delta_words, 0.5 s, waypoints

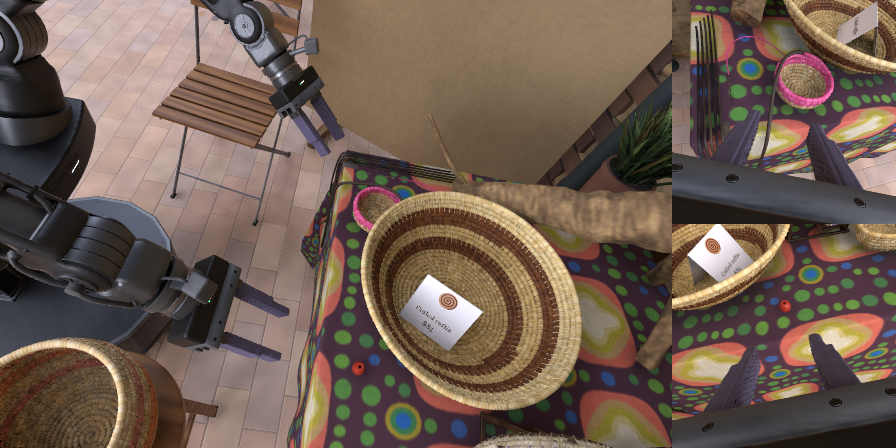R -8 549 168, 75 66 -9, -11 0 -99, 56. L 71 538 574, 65 65 -39, -48 -4 -88, 53. Camera 659, 13 82 56, 99 -15 0

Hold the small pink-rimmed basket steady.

R right 42 down 16 near 13 tipnear 1 tipright 11 close 10 L right 58 down 11 near 9 tipnear 4 cw 4 tipright 10 close 11
